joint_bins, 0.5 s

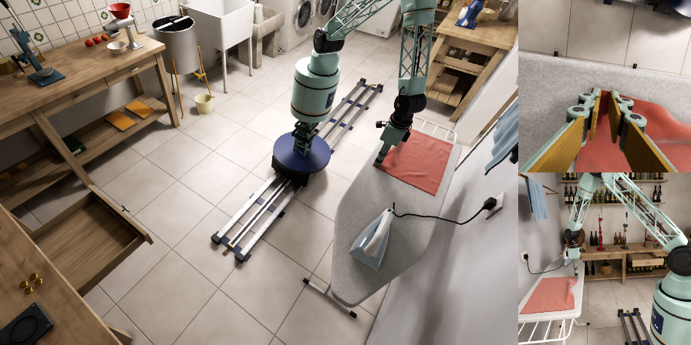R joints 39 42 109 0 29 -39, 598 -460 906, 0 0 -100, 0 100 0, 14. Torso joints 154. Base. Camera 631 -1543 1864, -37 53 -76, 81 59 2

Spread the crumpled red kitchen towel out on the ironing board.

131 129 125 128 130 112 20 128 128 128 128
